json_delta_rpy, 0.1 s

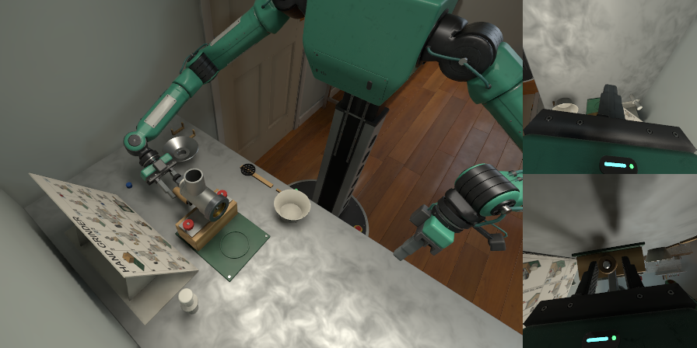R 600 -297 48, 0 87 -50, -100 0 0, 40. L 480 353 264, 40 -22 -89, 91 3 40, 0. Base. Camera 889 285 864, -50 -39 -77, -63 77 2

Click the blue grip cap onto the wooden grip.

{"right": {"position": {"x": 0.2, "y": -5.2, "z": 2.7}}}
